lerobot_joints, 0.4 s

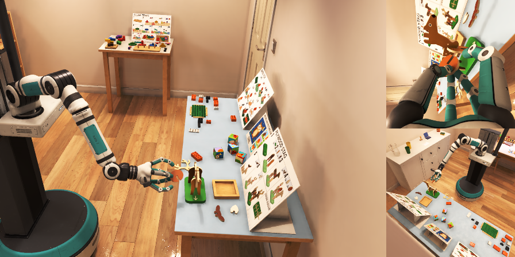R joints 34 60 85 -62 -55 -108, 783 -272 126, 94 23 -25, -34 60 -72, 7, tips 0 -7 146, 48 -16 146, 7 12 150, -7 12 151, -48 -16 146. Torso joints 644. Base. Camera 869 -1363 1048, 0 85 -52, 100 3 5
{"j1.pos": 34.2, "j2.pos": 60.4, "j3.pos": 85.1, "j4.pos": -61.5, "j5.pos": -55.1, "j6.pos": -107.5, "grip.pos": 5, "thumb_x.pos": 0.0, "thumb_y.pos": -6.9, "thumb_z.pos": 146.3, "index_x.pos": 47.8, "index_y.pos": -15.6, "index_z.pos": 146.1, "middle_x.pos": 7.2, "middle_y.pos": 11.9, "middle_z.pos": 150.5, "ring_x.pos": -7.1, "ring_y.pos": 12.0, "ring_z.pos": 150.6, "little_x.pos": -48.2, "little_y.pos": -16.0, "little_z.pos": 146.3, "t1.pos": 644.4, "forward.pos": 0.0, "left.pos": 0.0, "turn_left.pos": 0.0}

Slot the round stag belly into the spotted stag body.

{"j1.pos": 31.2, "j2.pos": 53.3, "j3.pos": 87.0, "j4.pos": -76.1, "j5.pos": -48.7, "j6.pos": -70.6, "grip.pos": 0, "thumb_x.pos": 0.0, "thumb_y.pos": 3.0, "thumb_z.pos": 140.5, "index_x.pos": 48.1, "index_y.pos": -15.8, "index_z.pos": 146.2, "middle_x.pos": 3.5, "middle_y.pos": 2.9, "middle_z.pos": 146.2, "ring_x.pos": -3.5, "ring_y.pos": 3.0, "ring_z.pos": 146.4, "little_x.pos": -48.4, "little_y.pos": -16.2, "little_z.pos": 146.3, "t1.pos": 644.3, "forward.pos": 0.0, "left.pos": 0.0, "turn_left.pos": 0.0}
